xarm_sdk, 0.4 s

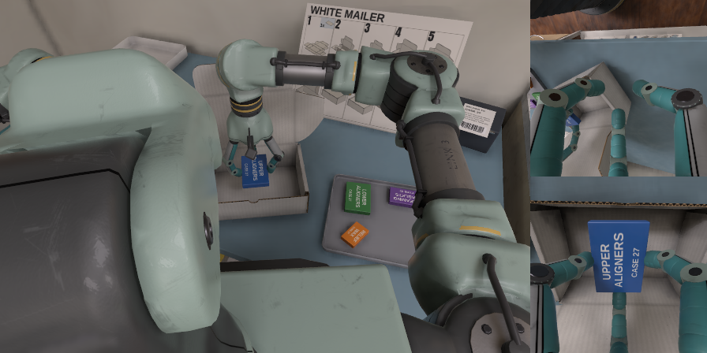R 490 -5 979, -1 0 -100, 46 89 -1, 57, tips 0 -39 146, 34 19 146, -26 16 144. L 428 215 1024, 0 -31 -95, -1 95 -31, 37, tips 0 27 147, 23 -13 146, -23 -13 147. Base. Camera -13 -47 1511, 65 3 -76, -3 -100 -6
right.set_servo_cartesian([489.7, -5.3, 979.0, -179.6, -0.3, 152.9])
right.set_gripper_position(339)
right.move_thumb(0.0, -38.8, 146.4)
right.move_index(34.5, 19.2, 146.3)
right.move_middle(-26.1, 16.2, 144.4)
left.set_servo_cartesian([428.5, 215.4, 1024.1, -162.2, -0.2, -179.4])
left.set_gripper_position(224)
left.move_thumb(0.0, 27.0, 146.7)
left.move_index(23.3, -13.3, 146.4)
left.move_middle(-22.7, -13.3, 146.5)
base.move(0.0, 0.0, 0.0)

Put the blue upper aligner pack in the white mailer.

right.set_servo_cartesian([501.2, 45.0, 900.0, -180.1, 0.0, 151.9])
right.set_gripper_position(250)
right.move_thumb(0.0, -22.9, 142.3)
right.move_index(17.2, 3.4, 140.0)
right.move_middle(-18.1, 9.2, 141.4)
left.set_servo_cartesian([428.6, 215.3, 1024.2, -162.2, -0.2, -179.4])
left.set_gripper_position(226)
left.move_thumb(0.0, 27.2, 146.7)
left.move_index(23.4, -13.4, 146.8)
left.move_middle(-22.9, -13.5, 146.9)
base.move(0.0, -0.1, 0.0)
